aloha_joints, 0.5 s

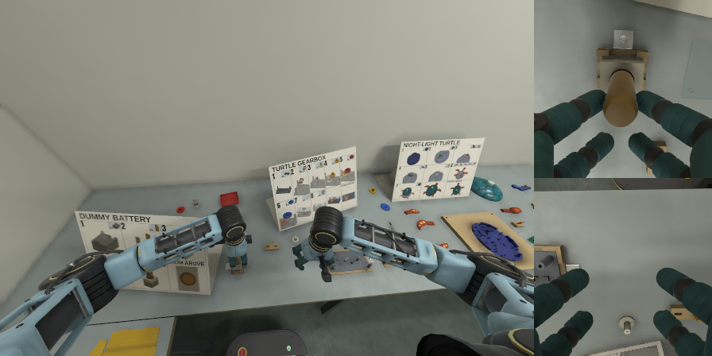R joints 31 50 -61 126 50 -93 -25, 332 -163 147, 0 0 -100, 0 100 0, 48, tips 19 -32 131, 19 32 131, -19 32 131, -19 -32 131. L joints 43 28 -74 102 48 -90 -110, 386 70 104, 0 0 -100, 100 5 0, 18, tips 18 16 131, 19 -19 132, -19 -15 130, -19 12 131. Torso joints 839. Base. Camera 134 -7 741, 70 -5 -72, -8 -100 0
[0.744, 0.495, -1.285, 1.778, 0.845, -1.565, -1.917, 0.16, 0.018, 0.016, 0.131, 0.019, -0.019, 0.132, -0.019, -0.015, 0.130, -0.019, 0.012, 0.131, 0.545, 0.875, -1.071, 2.201, 0.880, -1.629, -0.432, 0.43, 0.019, -0.032, 0.131, 0.019, 0.032, 0.131, -0.019, 0.032, 0.131, -0.019, -0.032, 0.131, 0.839, 0.000, 0.000, 0.000]

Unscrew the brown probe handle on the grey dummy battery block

[0.705, 0.479, -1.228, 1.757, 0.818, -1.588, -1.665, 0.01, 0.018, 0.000, 0.125, 0.019, 0.005, 0.121, -0.019, 0.003, 0.123, -0.019, -0.007, 0.122, 0.545, 0.875, -1.071, 2.201, 0.880, -1.629, -0.432, 0.43, 0.019, -0.033, 0.130, 0.019, 0.032, 0.131, -0.019, 0.032, 0.131, -0.019, -0.032, 0.131, 0.839, 0.000, 0.000, 0.000]
